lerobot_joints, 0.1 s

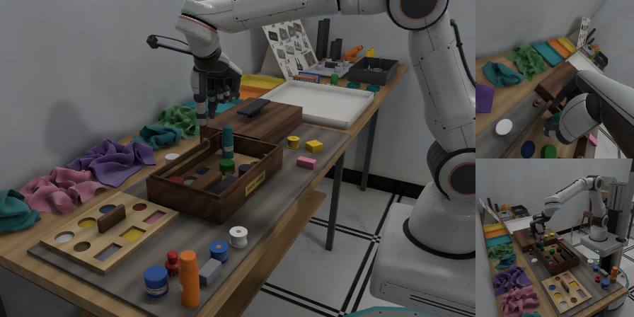R joints -13 19 85 -66 94 74, 663 0 151, 5 1 -100, 18 -98 0, 26, tips 21 33 176, 21 100 178, 9 62 105, -14 57 94, -31 55 85. Torso joints 355. Camera 150 904 536, 38 -81 -44, -90 -43 1
{"j1.pos": -12.9, "j2.pos": 18.7, "j3.pos": 84.6, "j4.pos": -66.1, "j5.pos": 94.1, "j6.pos": 73.6, "grip.pos": 19, "thumb_x.pos": 21.5, "thumb_y.pos": 33.4, "thumb_z.pos": 176.4, "index_x.pos": 21.4, "index_y.pos": 100.0, "index_z.pos": 178.2, "middle_x.pos": 9.3, "middle_y.pos": 61.9, "middle_z.pos": 105.4, "ring_x.pos": -13.9, "ring_y.pos": 57.0, "ring_z.pos": 93.8, "little_x.pos": -30.5, "little_y.pos": 55.2, "little_z.pos": 84.7, "t1.pos": 355.0}

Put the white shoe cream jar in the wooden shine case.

{"j1.pos": -15.2, "j2.pos": 23.1, "j3.pos": 79.8, "j4.pos": -66.3, "j5.pos": 92.9, "j6.pos": 77.3, "grip.pos": 22, "thumb_x.pos": 21.5, "thumb_y.pos": 31.0, "thumb_z.pos": 176.4, "index_x.pos": 21.4, "index_y.pos": 102.4, "index_z.pos": 178.1, "middle_x.pos": 9.2, "middle_y.pos": 62.0, "middle_z.pos": 105.6, "ring_x.pos": -13.9, "ring_y.pos": 56.9, "ring_z.pos": 93.7, "little_x.pos": -30.3, "little_y.pos": 55.2, "little_z.pos": 84.8, "t1.pos": 355.0}
